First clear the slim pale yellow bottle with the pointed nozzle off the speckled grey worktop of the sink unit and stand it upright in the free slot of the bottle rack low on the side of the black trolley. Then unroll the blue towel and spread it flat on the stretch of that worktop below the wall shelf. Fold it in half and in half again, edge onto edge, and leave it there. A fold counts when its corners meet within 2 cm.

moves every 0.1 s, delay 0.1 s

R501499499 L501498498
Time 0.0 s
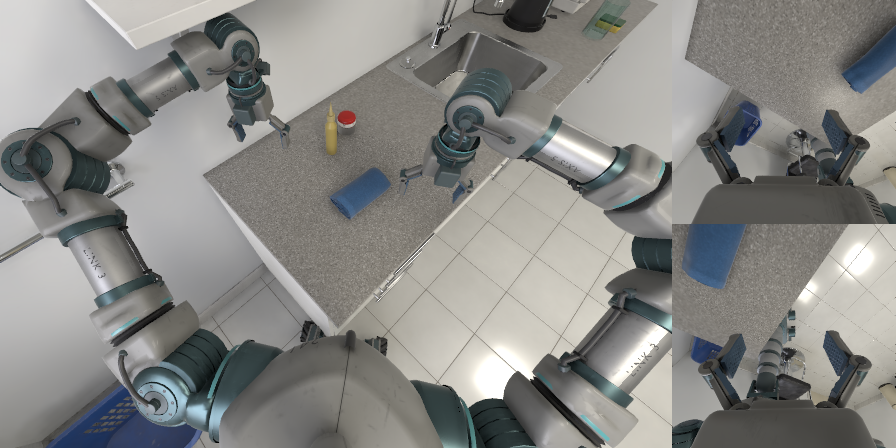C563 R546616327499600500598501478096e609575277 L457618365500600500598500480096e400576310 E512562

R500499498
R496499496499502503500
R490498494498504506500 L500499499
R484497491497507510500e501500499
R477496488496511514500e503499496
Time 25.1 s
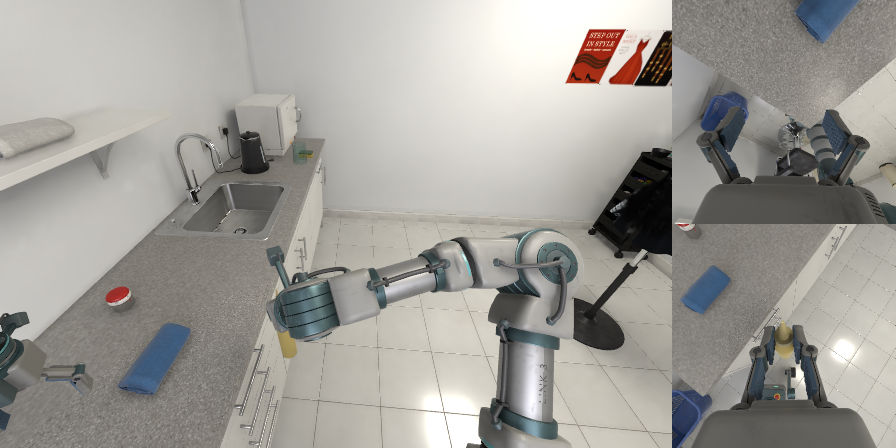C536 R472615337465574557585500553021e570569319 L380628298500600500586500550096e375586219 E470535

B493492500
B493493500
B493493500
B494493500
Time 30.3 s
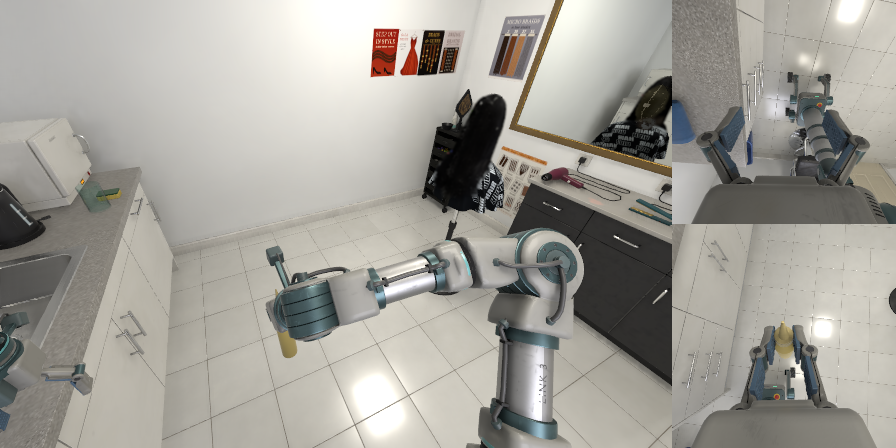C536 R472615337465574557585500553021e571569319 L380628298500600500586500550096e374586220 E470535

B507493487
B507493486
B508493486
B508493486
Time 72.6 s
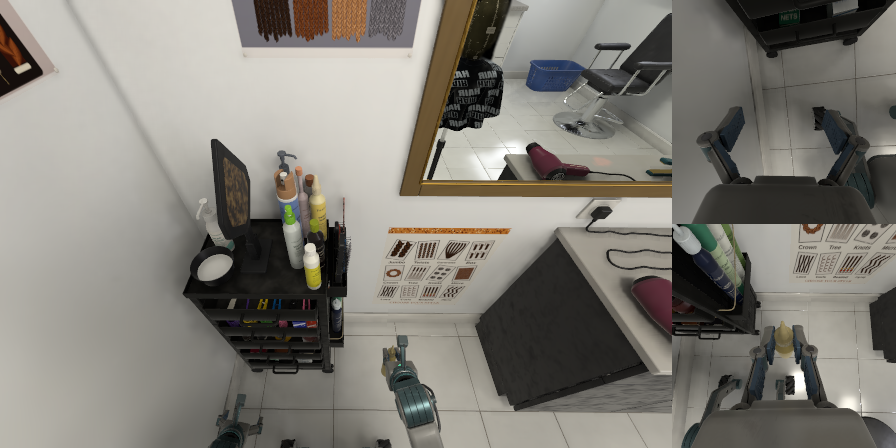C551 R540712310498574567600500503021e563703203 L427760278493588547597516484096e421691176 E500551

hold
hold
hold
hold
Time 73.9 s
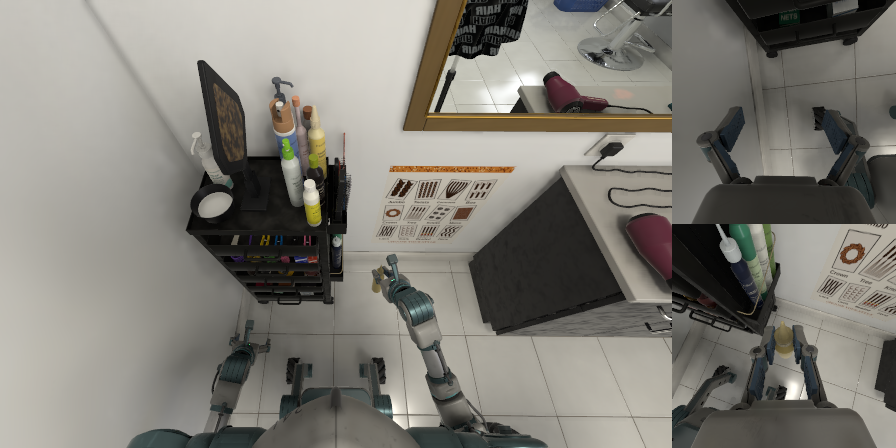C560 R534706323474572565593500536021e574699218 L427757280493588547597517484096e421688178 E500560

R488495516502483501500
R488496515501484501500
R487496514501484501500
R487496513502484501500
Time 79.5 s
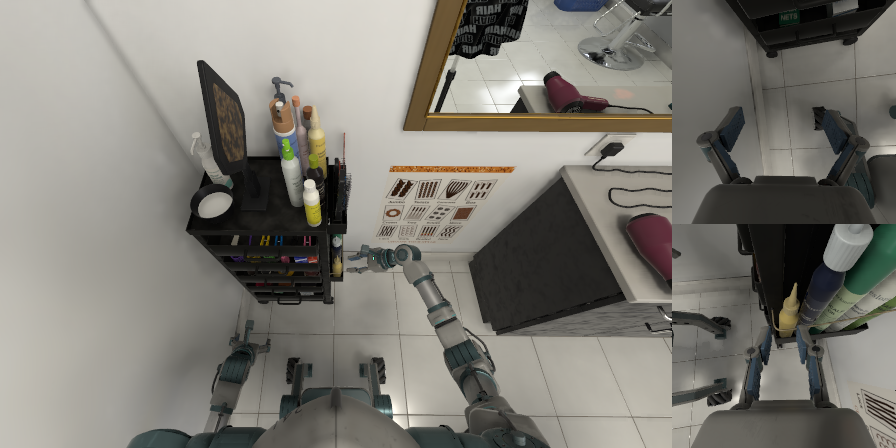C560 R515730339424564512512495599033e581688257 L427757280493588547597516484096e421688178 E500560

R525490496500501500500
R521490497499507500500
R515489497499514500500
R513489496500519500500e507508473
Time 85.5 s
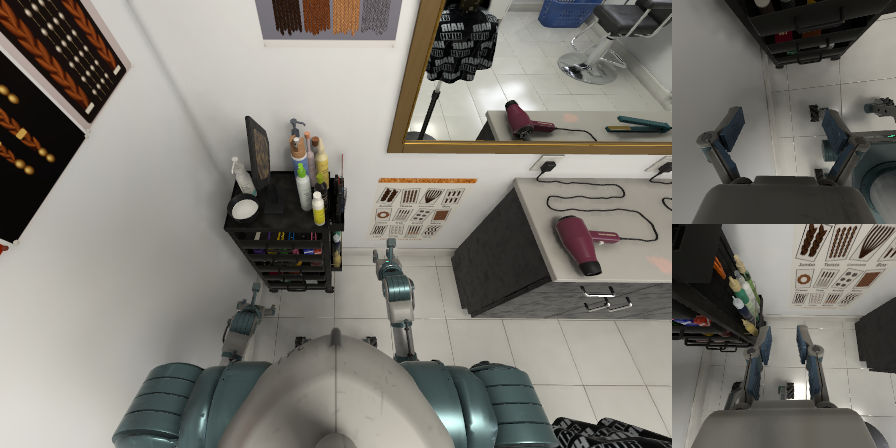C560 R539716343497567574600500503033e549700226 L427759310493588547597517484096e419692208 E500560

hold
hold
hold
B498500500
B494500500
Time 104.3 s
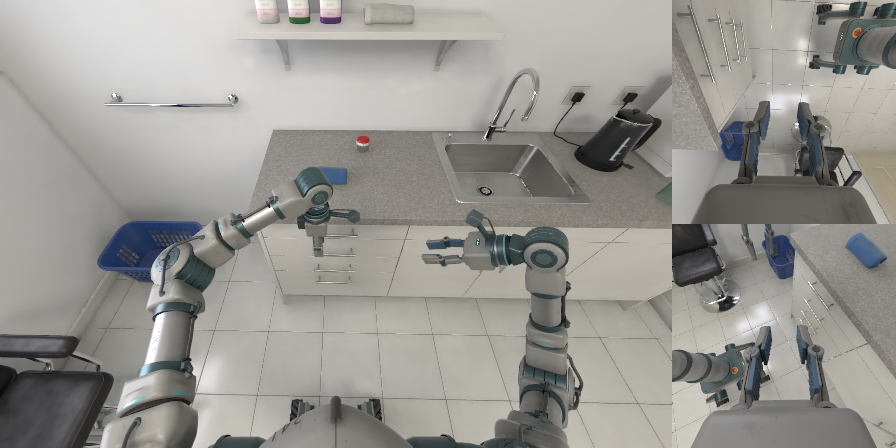C550 R556637341426557535543500590033e613669276 L487655359499600500498500400036e420623320 E500550

B542507499
B549508499
B554508499
R499499500500499500500 B559509499
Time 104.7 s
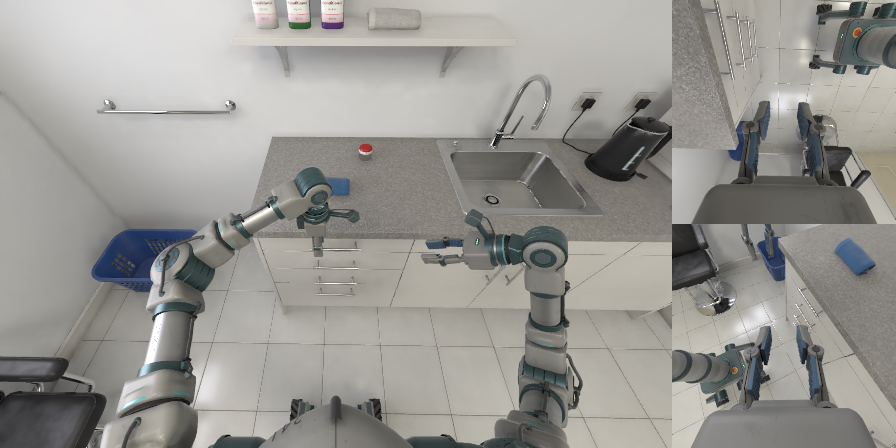C550 R556637341426557535543500590033e613669274 L487655358500600500498500400036e420623317 E500550

R500499499 B564510499
B568510499
B568510499
B569510499
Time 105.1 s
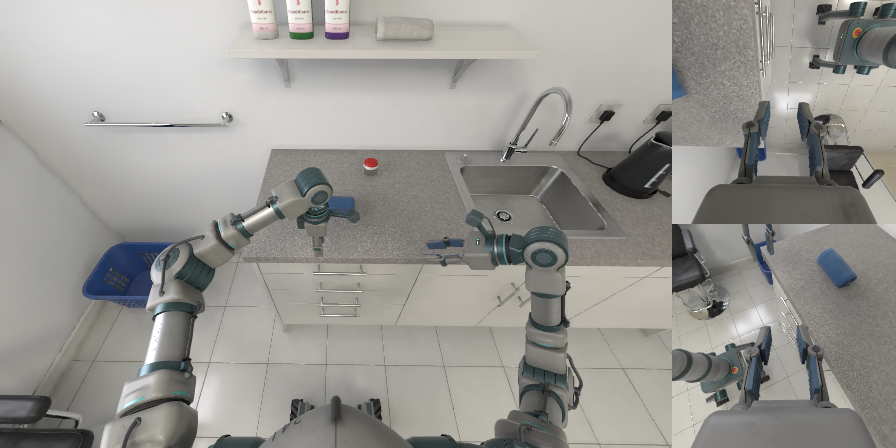C551 R557637340426557535542500591033e614669272 L487655358500600500498500400036e421623316 E500550

B570511499
B568510499
B566510499
B562509499
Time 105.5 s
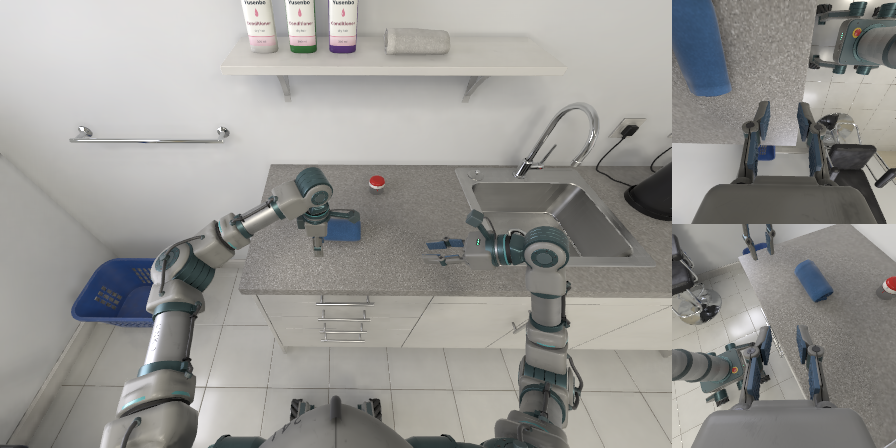C551 R557637340426557535542500591033e614669272 L487655358500600500498500400036e421623316 E500550

B556509499
B550508499
B544507499
B537505499
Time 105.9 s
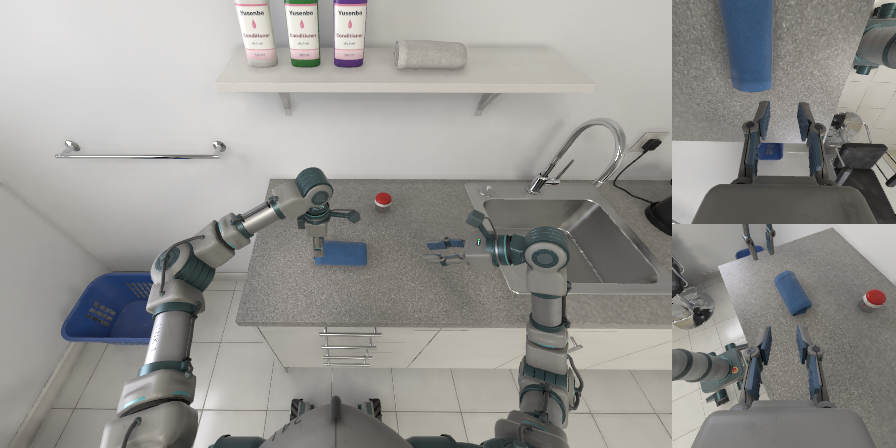C551 R557637340426557535542500591033e614669273 L487655357500600500498500400036e421623317 E500550

B529504500
B521503500
B512502500
hold
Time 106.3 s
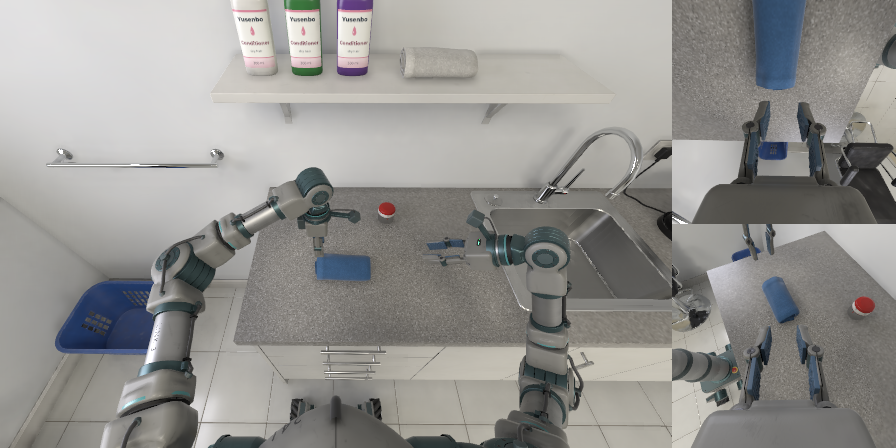C551 R557637339426557534542500591033e614669274 L487656357500600500498500400036e421623318 E500550

hold
hold
hold
hold
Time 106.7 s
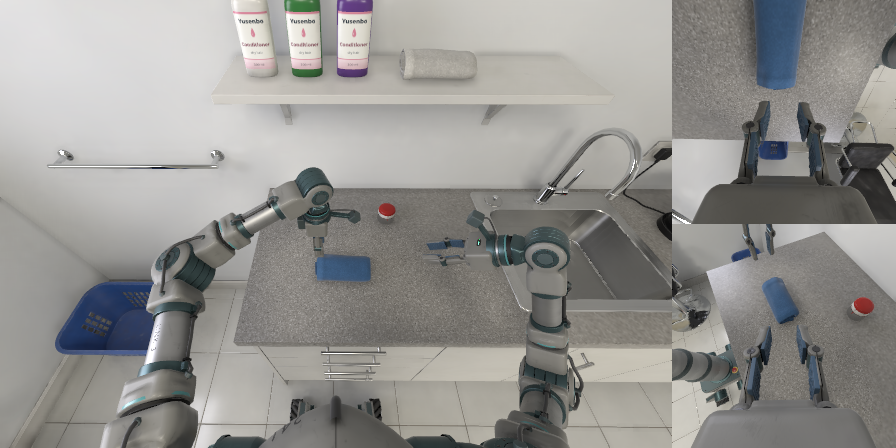C550 R557637340426557535542500591033e613669276 L487655358499600500498500400036e421623320 E500550

hold
hold
hold
hold
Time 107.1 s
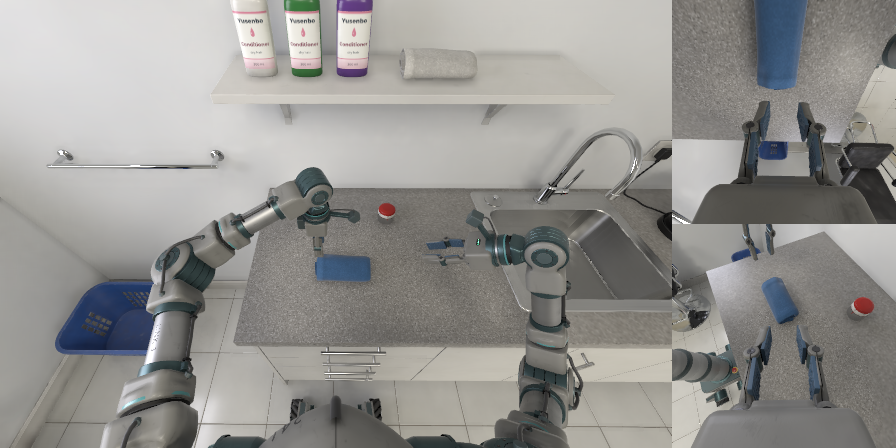C551 R557637340426557535542500591033e613669276 L487655358500600500498500400036e420623320 E500550

hold
E500504
E500519
E500537
E500543
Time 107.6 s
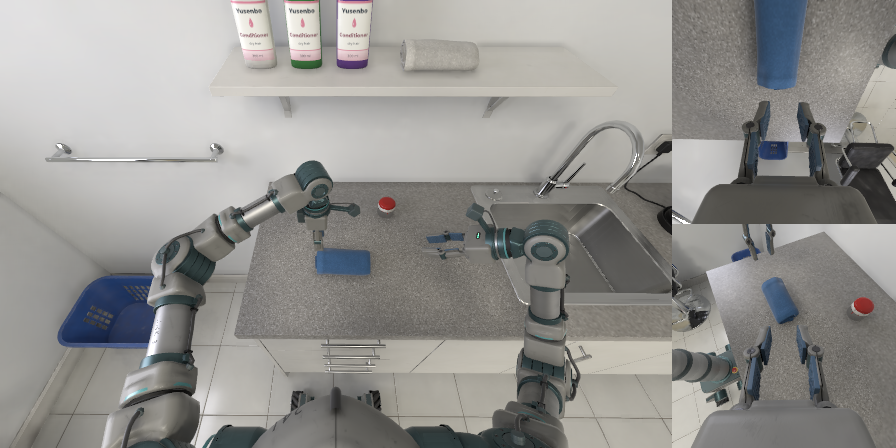C553 R557636341426557535542500591033e613668276 L487655358500600500498500400036e420622320 E500552

E500532
hold
hold
hold
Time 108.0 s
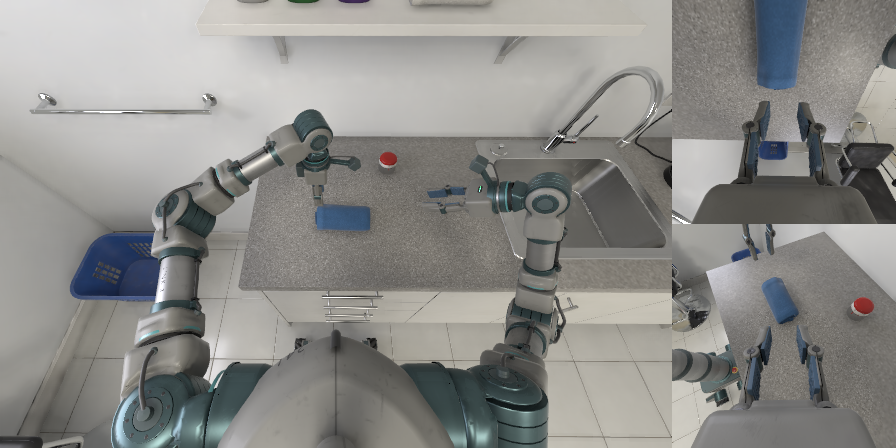C560 R557633342426557535542500591033e613666278 L487652360500600500498500400036e421620322 E500560

hold
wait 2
L501511500e500498500
L502524501e498502499
L502529501500501500500e500510499
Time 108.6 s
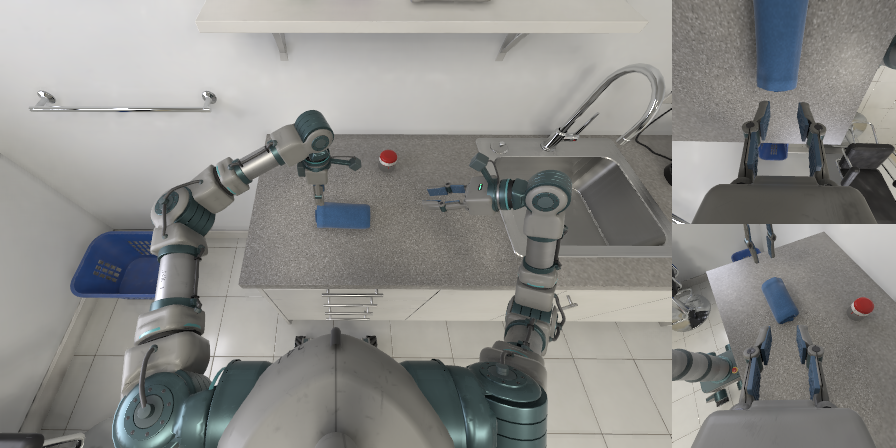C561 R557633342426557535542500591033e613666278 L488654361499600500498500400036e420619322 E500560

L502528500e501513499
L501526500
L500523500
L500522499500501499500
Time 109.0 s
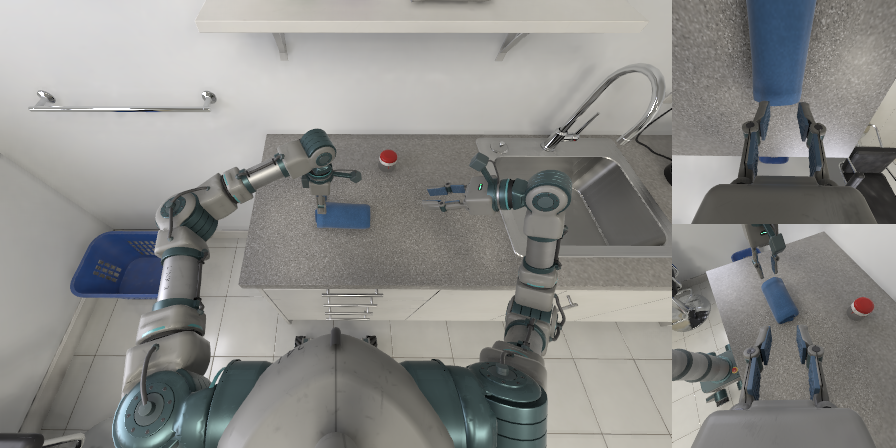C561 R557633342426557535542500591033e613666278 L489667361499600500497500400036e420623322 E500560

L500521500
L499520499
L500516499
L499509499
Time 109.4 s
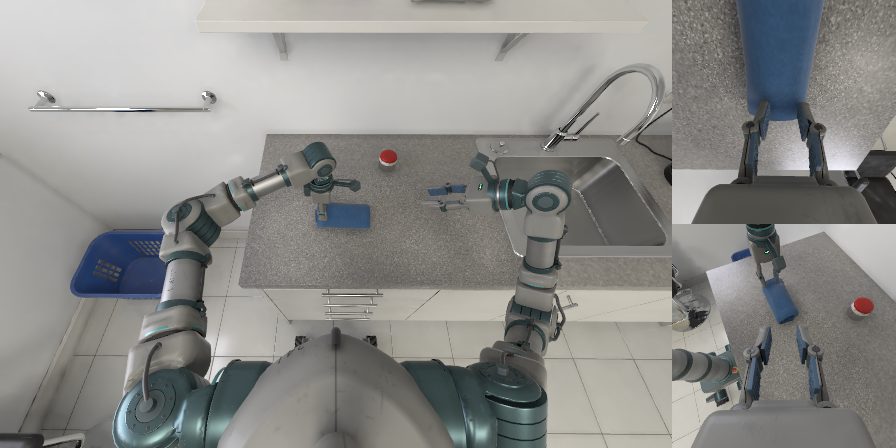C561 R557633342426557535542500591033e613666278 L489678361500600500496500400036e420629321 E500560

L499502499
hold
L499499498501500500490
L499498499
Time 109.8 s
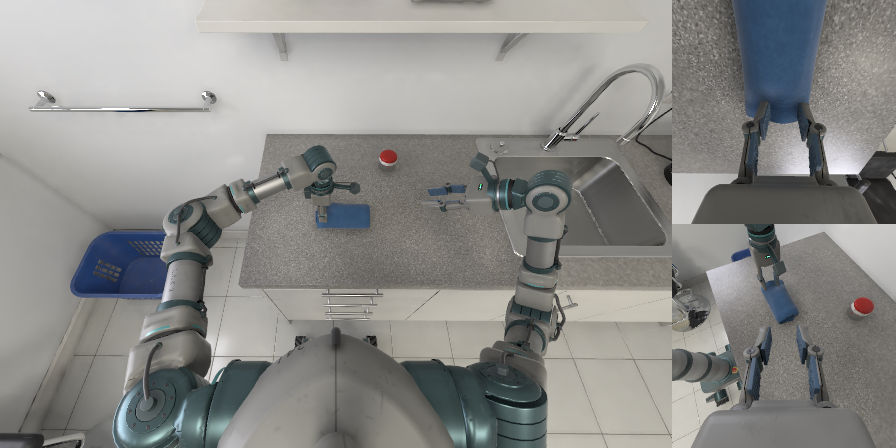C561 R557633342426557535542500591033e613666278 L489679362500600500496500400036e420630321 E500560

hold
hold
L499499499500500500490
hold
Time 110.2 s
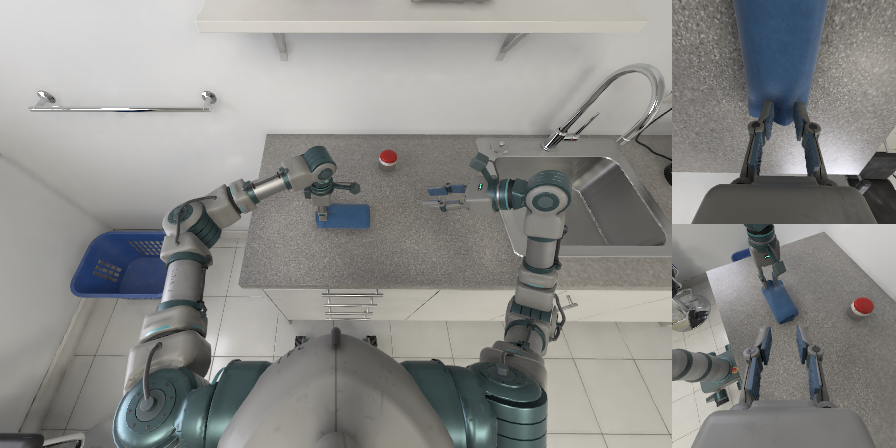C561 R557633342426557535542500591033e613666278 L489679362500600500496500400024e420630321 E500560

L499499498500500500496
hold
L499499499500500500493
L499499499500500500493
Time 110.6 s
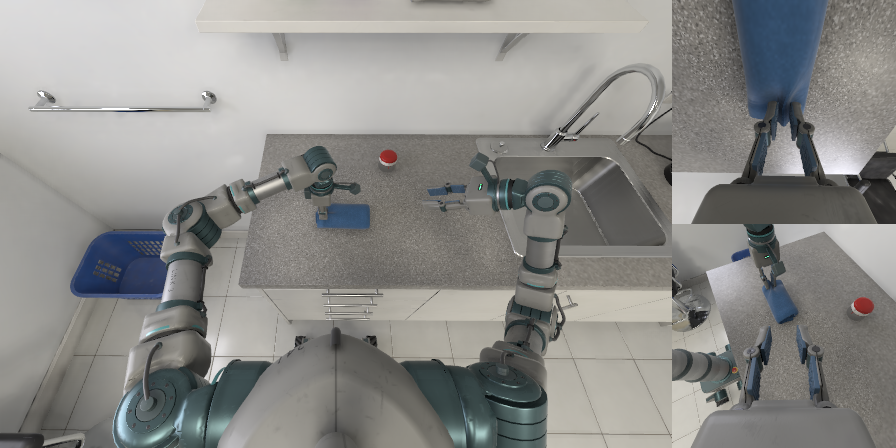C561 R557633342426557535542500591033e613666278 L489679361500600500496500400013e420630321 E500560

L499500499500500499495
L499500499500500499495
L499499499500500500500
hold
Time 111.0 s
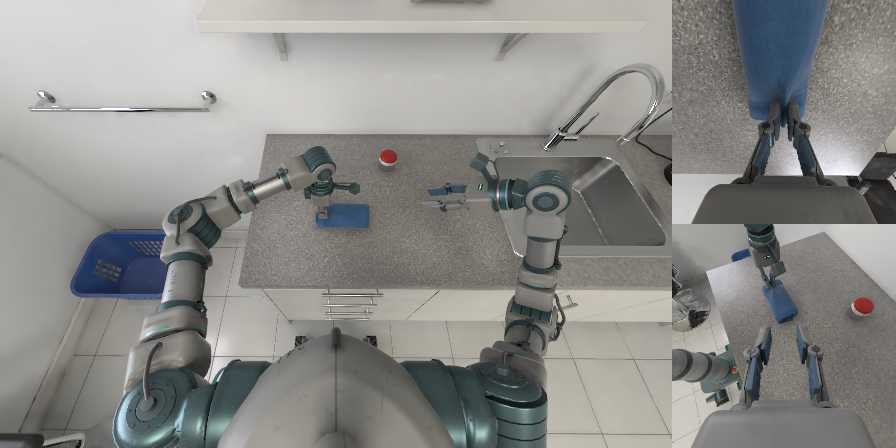C561 R557633342426557535542500591033e613666278 L489680362500600500496500400007e420631321 E500560

L499499499
R498498499 L499497499500499499500
R493496499501501501500 L499485499502493498500
R487493500502502502500 L499472500505487496500
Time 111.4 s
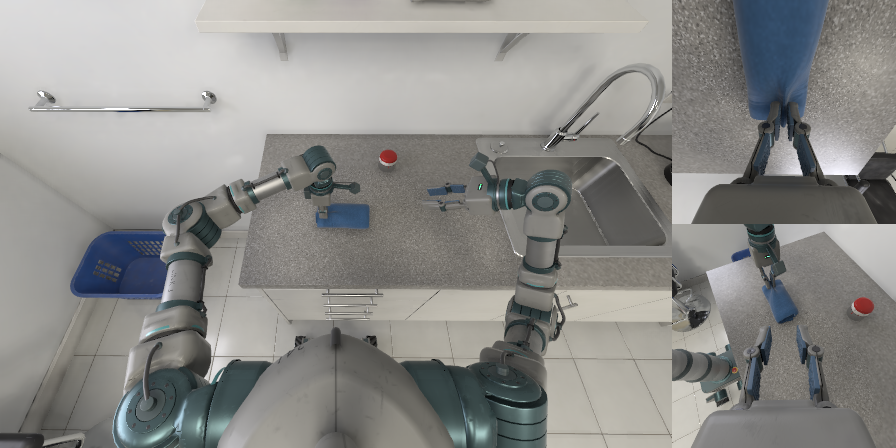C561 R556633343426557535542500591033e613666279 L489679361501600500498500400007e420630321 E500560

R484491500502502503500 L498465500506484494500
R484491500502502503500 L498464500505484494500
R485492500502502503500 L498466500504484495500
R485492501502502503500 L498467500505484495500
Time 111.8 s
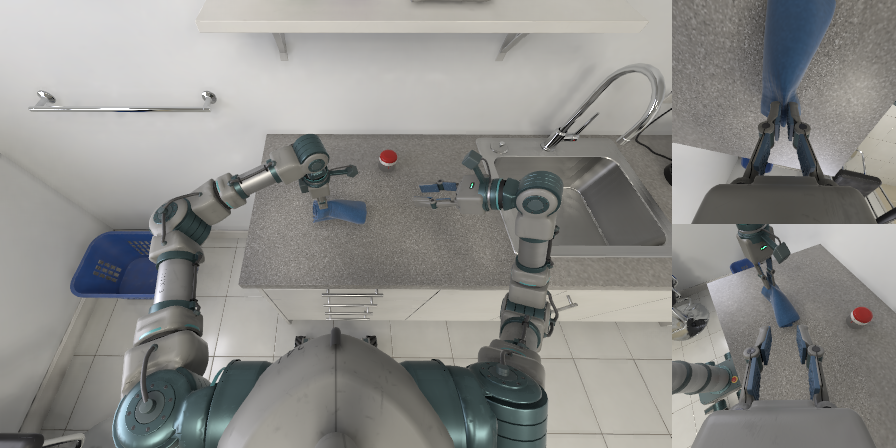C561 R550630343425553539545499589033e611667281 L489665362507599509521507403007e416626320 E500560

R485491501502502503500 L498468500505484495500e493486499
R485491500502502503500 L497467501505485495500
R485492500502502503500 L496467501504485495500
R485492500502502503500 L497469501504485494500
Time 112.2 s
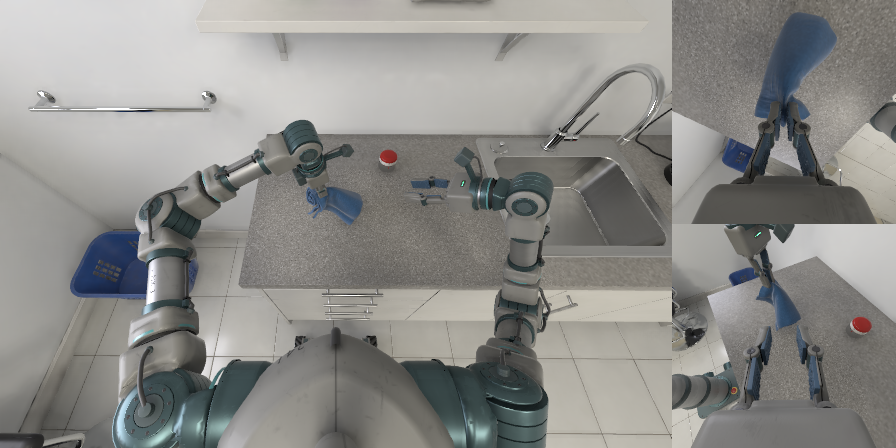C561 R545628344424549542548499588033e608667283 L488653363511598518541512409007e413620320 E500560

R485491500502502503500 L497470501505486495500
R485491500502502503500 L496470501505486495500
R485491500502502503500 L496470501504486495500
R484492500502502503500 L495471501504486495500
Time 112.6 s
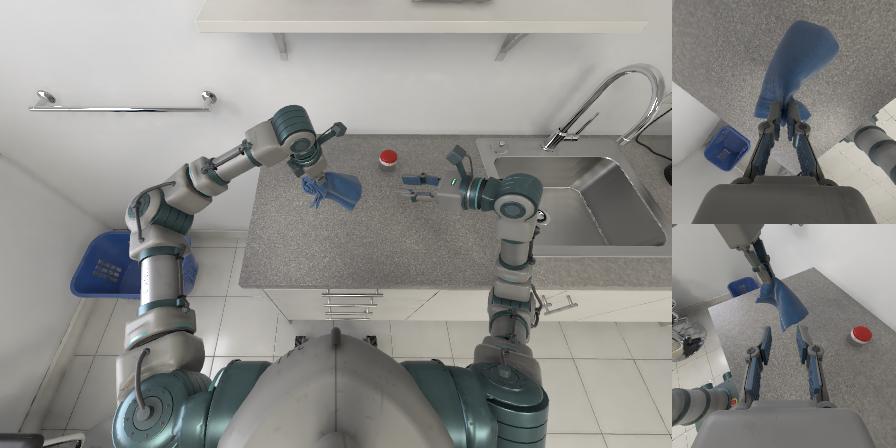C561 R538624345423544546551499586033e605668286 L487639364514595528562513423007e411616319 E500560

R484492500502502503500 L495471502505486496500
R485492501502503503500e488503507 L495472502504486496500
R485492501502503503500e487503508 L496472501504487495500
R485491500502502503500e488502507 L495473501504487495500
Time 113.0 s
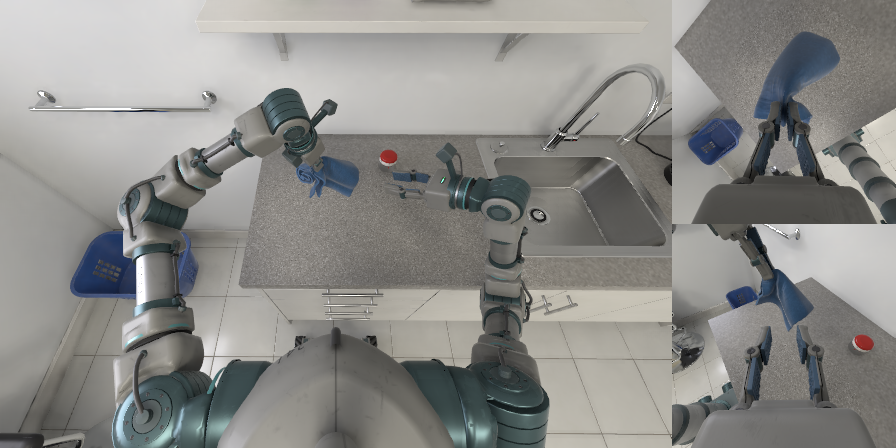C561 R532622346423540550554499584033e601669289 L486627365514592536577513438007e411611319 E500560

R485491500502502502500e489501507 L494474502504487496500
R485492500502502502500e490501507 L495474502504487496500e499480497
R485492500502502503500 L495475502504488496500e496477495
R485491500502502503500 L494474502504488496500e499480496
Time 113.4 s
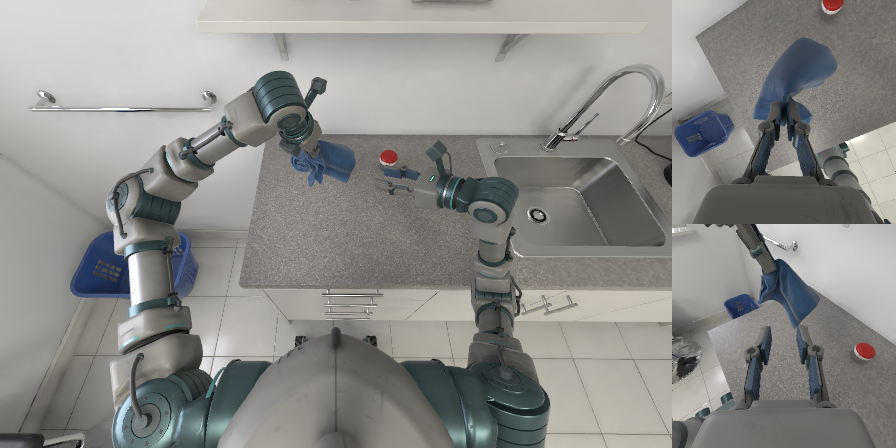C561 R526619346423535553557499582033e597669292 L484616366512589544588511454007e411604318 E500560

R485491500502502503500 L494475502504488496500e502486498
R485492500502502503500 L494476502504488496500
R486492500502502503500 L494477502504489496500
R485492500502502503500 L494477502504489496500e501484496
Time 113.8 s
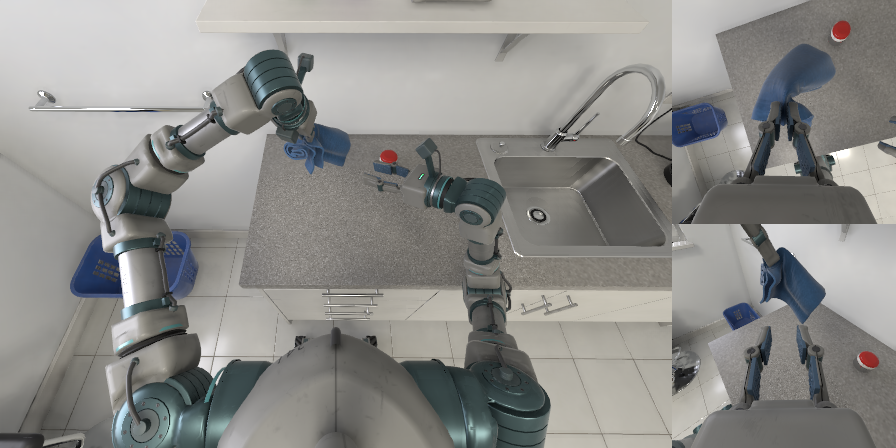C561 R520616347424531557559499581033e592670295 L482606368509586551595508470007e411597317 E500560

R485491500502502503500 L494478502504489497500e500479494
R485491500502502503500 L494478502504489497500e501483495
R486492500502502503500 L494478502504490496500e503488497
R486492500502502503500 L494480502503490496500e502490497
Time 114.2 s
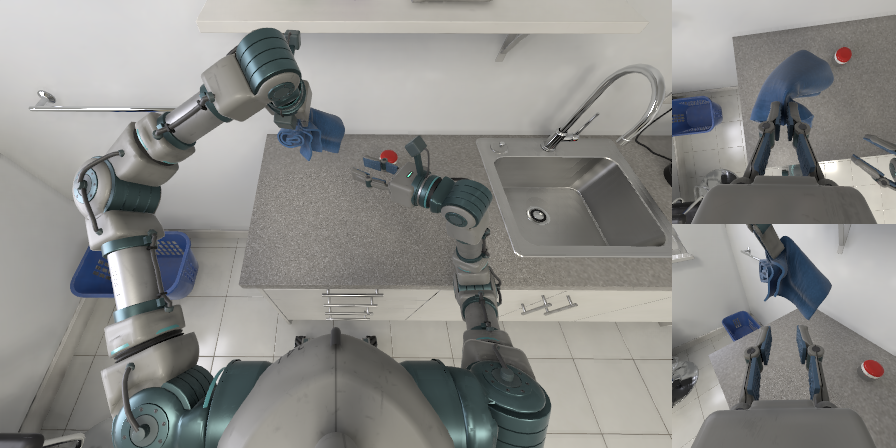C561 R515613348424526560562499579033e587670298 L480598369505583556599505484007e411589315 E500560

R486492500502502503500 L494480502503490497500e502485495
R486492500502502503500 L495482502503491497500e502483494
R491494499 L497488500502494498500e501488495
L498494499e501497499
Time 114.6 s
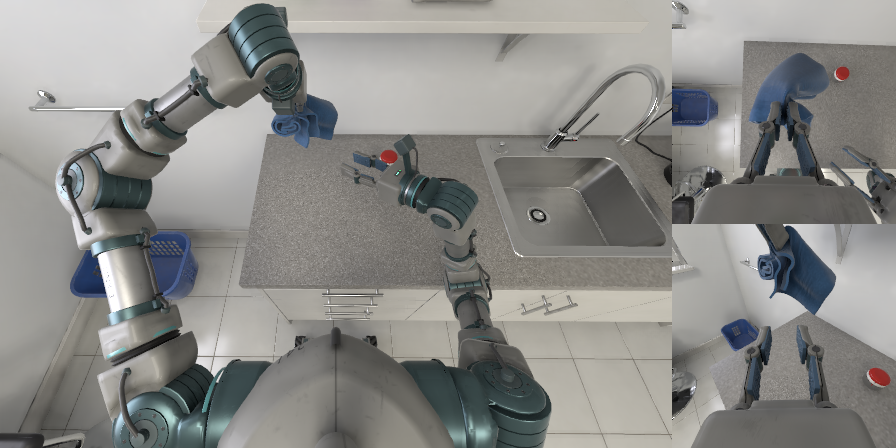C561 R508610348425521563564500577033e582670300 L478590371501580560600500499007e412583313 E500560

R500499499 L499498499e501501501
hold
hold
hold
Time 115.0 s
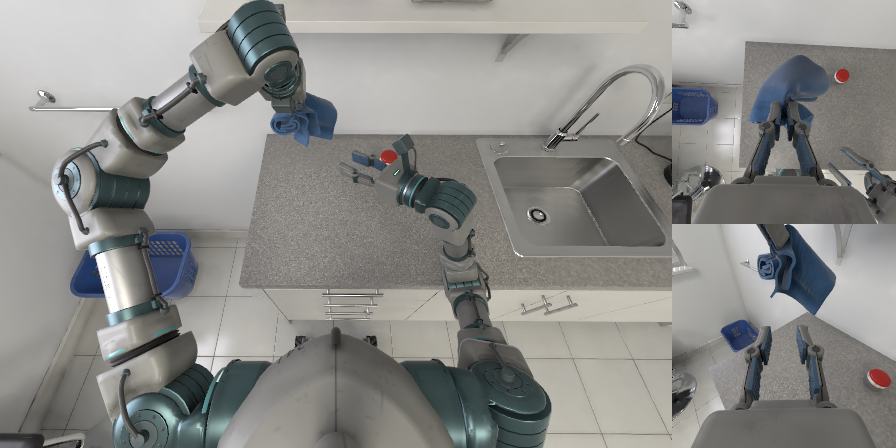C561 R508610348425521563564500577033e581670300 L477589371500580560600500500007e412582312 E500560

L500498498
R501499498 L500498498
hold
L500498498
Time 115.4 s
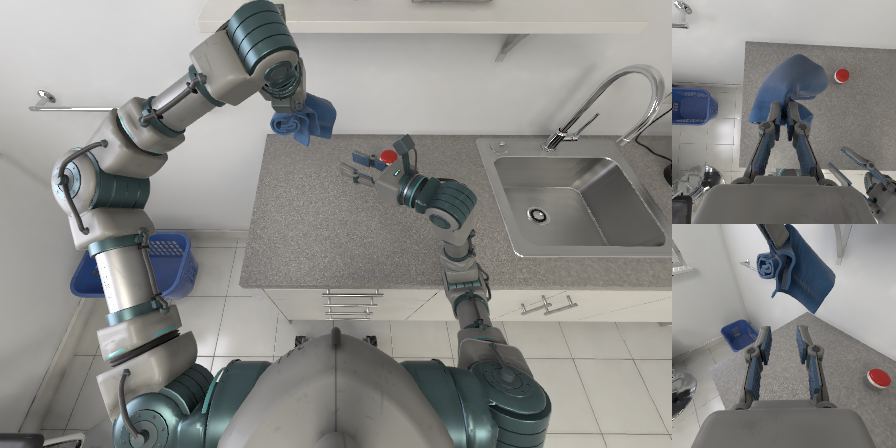C561 R508610348425521563564500577033e581670300 L478589371500580560600500500007e412581312 E500560

hold
hold
hold
Re504498500
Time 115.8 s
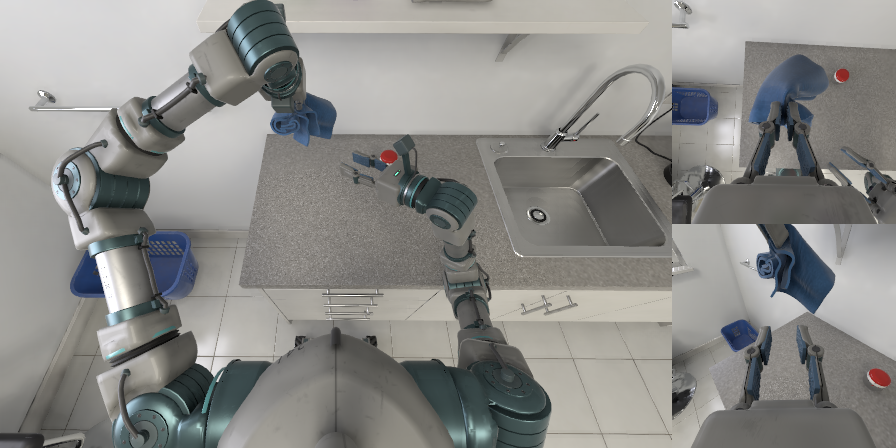C561 R508610348425521563564500577033e581670300 L478589371500580560600500500007e412581312 E500560

R499498498e521489501
Re537479500
Re544473498
Re543470497
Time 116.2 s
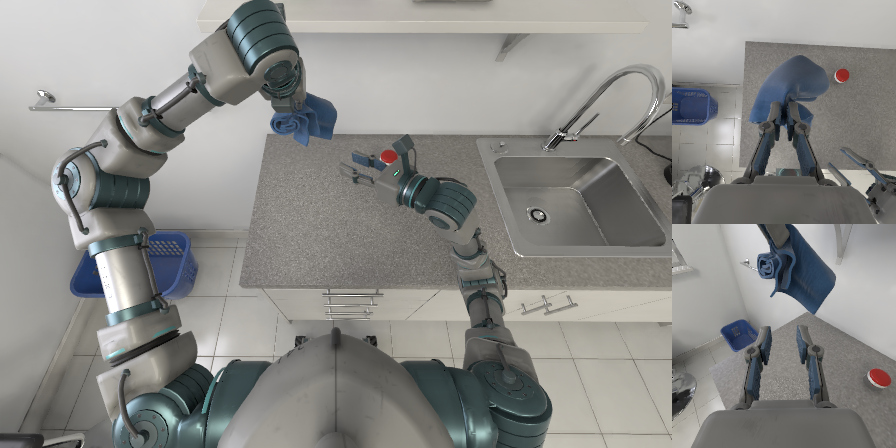C561 R508610348425521563564500576033e590665300 L478589371500580560600500500007e412581312 E500560

Re539468496
Re535466495
Re532465495
Re525469495
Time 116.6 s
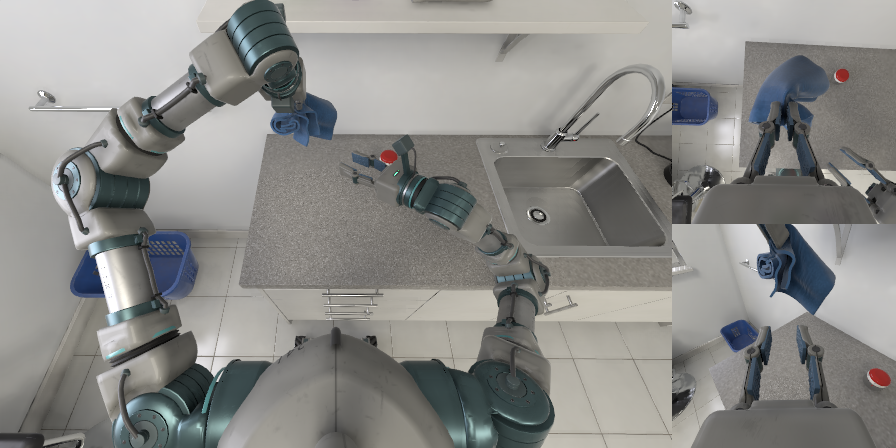C561 R508610348425521563565500576033e606652299 L478589371500580560600500500007e411581312 E500560

hold
hold
hold
hold
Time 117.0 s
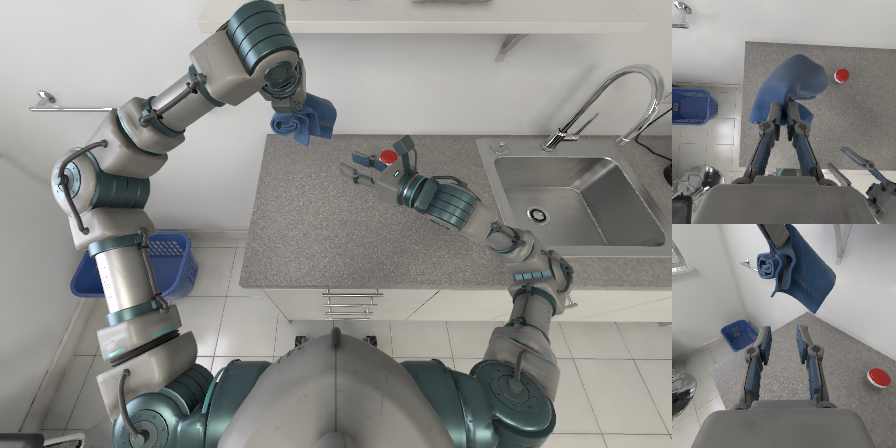C561 R508610348425521563565500576033e612644297 L478589371500580560600500500007e411581312 E500560

hold
hold
hold
R499499498
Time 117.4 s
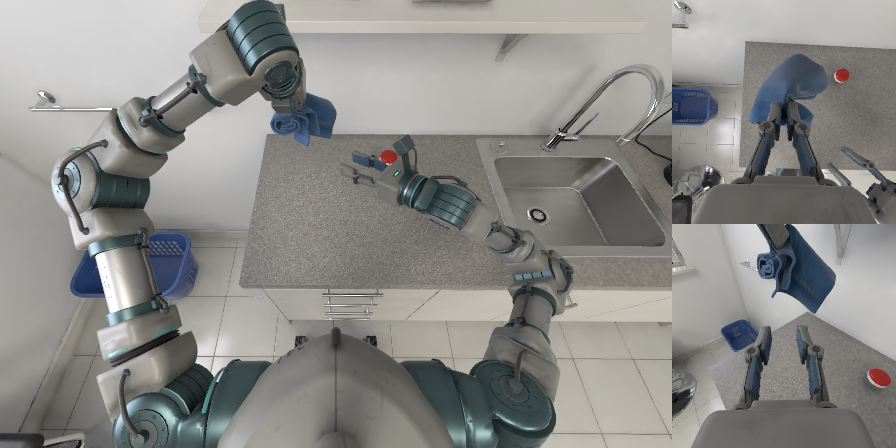C561 R508610348425521563565500576033e612644297 L478589371500580560600500500007e411581312 E500560

hold
hold
hold
hold
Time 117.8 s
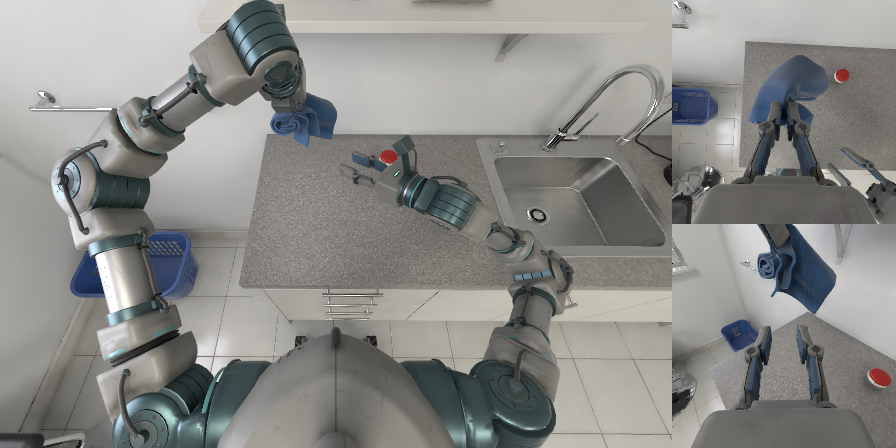C561 R508610348425521563565500576033e612644297 L478589371500580560600500500007e411581312 E500560

hold
hold
hold
hold
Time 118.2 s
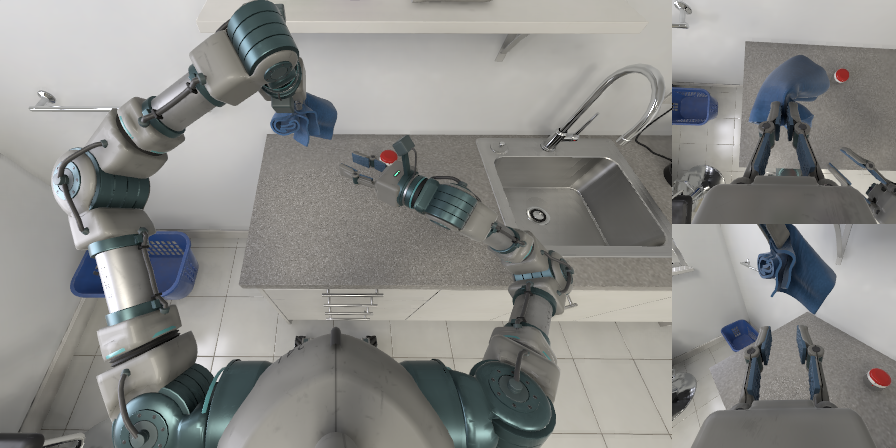C561 R508610348425521563565500576033e612644297 L478589371500580560600500500007e411581312 E500560

R488495500497501502500
R476492502495503503500
R471493505493504504500
R472495507493504504500
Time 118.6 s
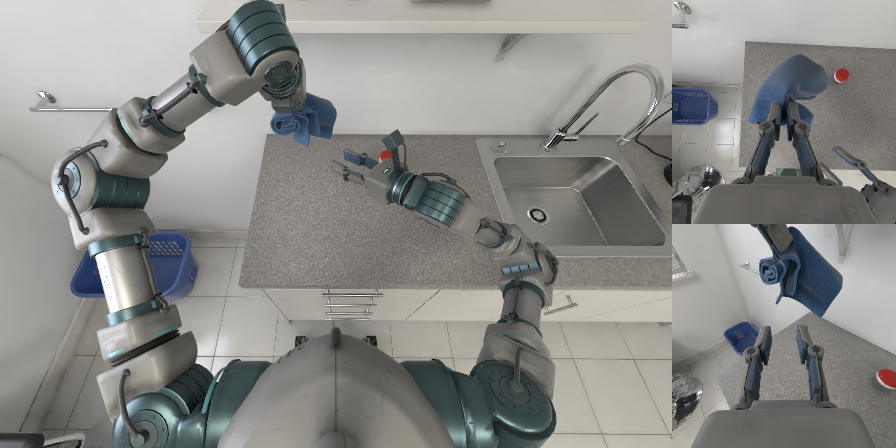C561 R502608349426522564566506575033e606644302 L477589371500580560600500500007e411581312 E500560

R475498508494503504500
R478499510495503504500e477500513
R481501511495503503500
R483502512495503503500
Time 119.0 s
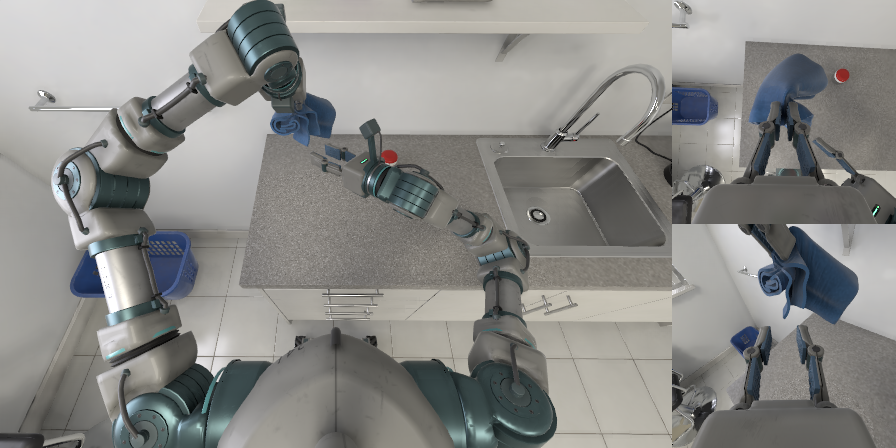C561 R492608354428524565569517570033e595644310 L478589371500580560600500500007e412581312 E500560

R484503512495503503500
R486504512495502503500
R487503511495502503500
R488503509496502503491
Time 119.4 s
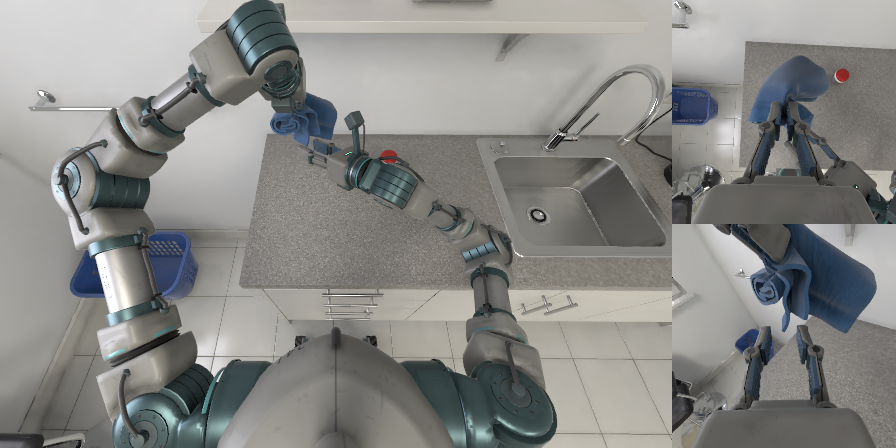C561 R485610360429526566571525566033e587645313 L478589371500580560600500500007e412581312 E500560

R490500502
R492497495500501501483
R495495493500501500500
R496496494
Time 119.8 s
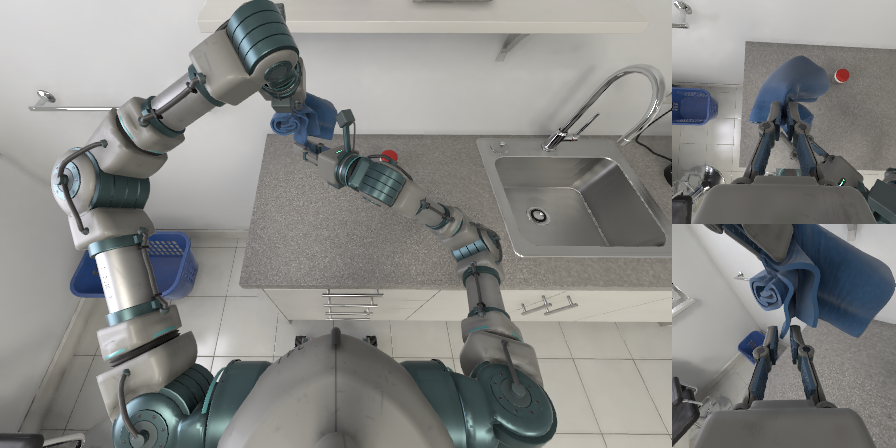C561 R481611361430526567571529564016e582646315 L478589371500580560600500500007e412581312 E500560

R498498496
hold
hold
R501498499500500500492
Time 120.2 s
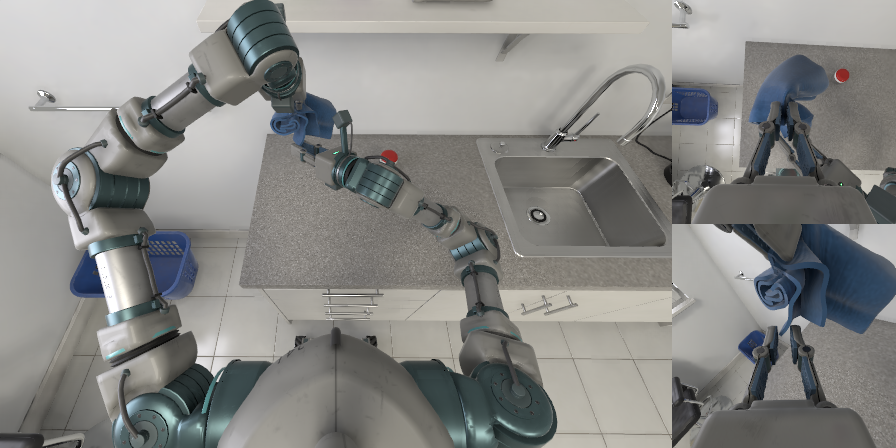C561 R480610360430527567572529564016e580645315 L478589371500580560600500500007e412581312 E500560

R500498499500500500492
R500498499500500500494
hold
hold
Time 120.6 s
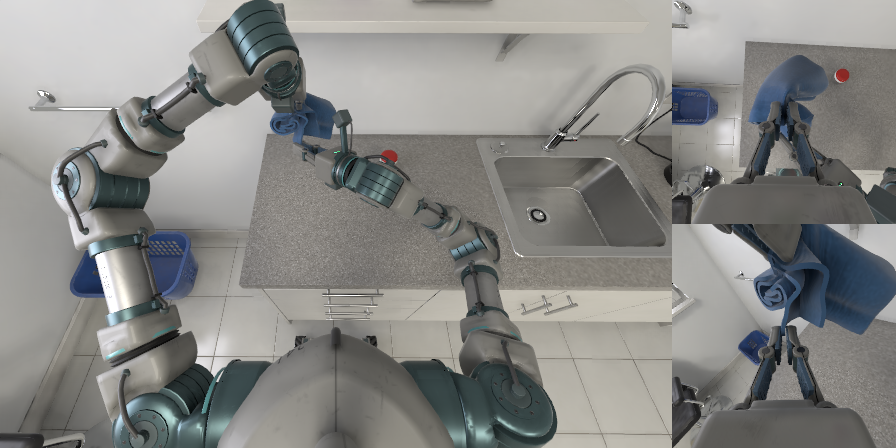C561 R480610360430527567572529564004e580645315 L478589371500580560600500500007e412581312 E500560

R501498498501500500495
hold
hold
R500499499
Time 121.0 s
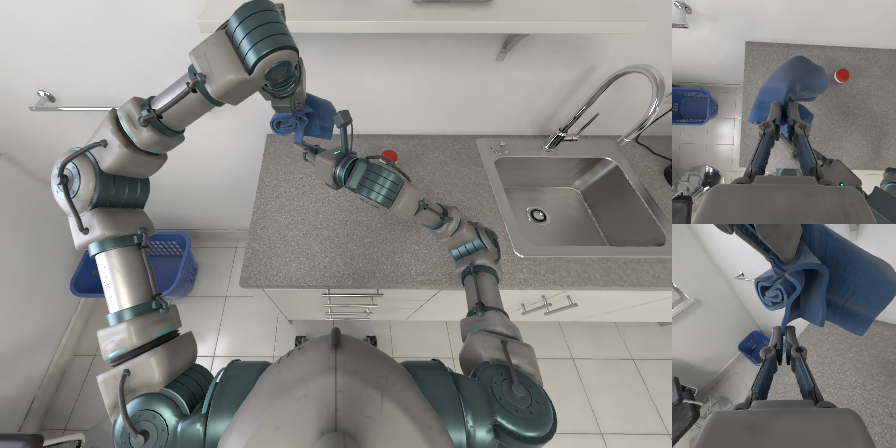C561 R480610360430526567572528564002e580645315 L478589371500580560600500500007e412581312 E500560

hold
hold
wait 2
R512501499501496496500 L498503499502502500500
R524503501503493491500 L496508499504505500500
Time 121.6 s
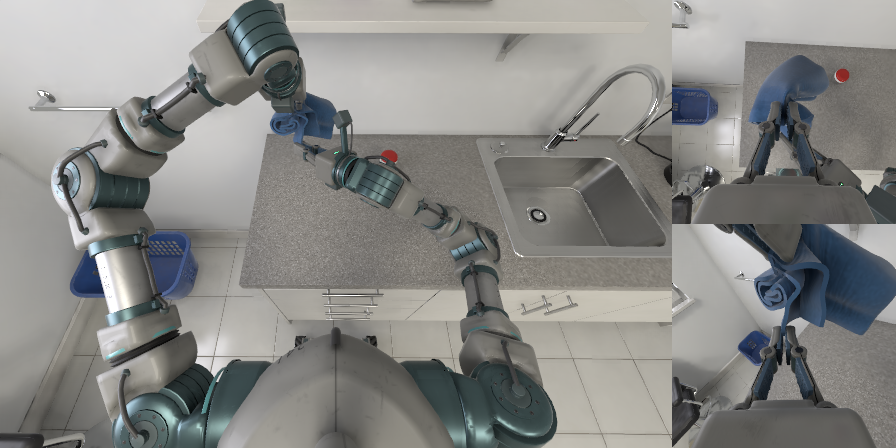C561 R480610360430526567572528564002e580645315 L478589371500580560600500500007e412581312 E500560

R530499502504491489500 L496510499504507499500
R529493502504491489500 L496510499504507499500
R526486503504492490500 L495509499504507499500
R523481503504492489500 L494509499504507499500
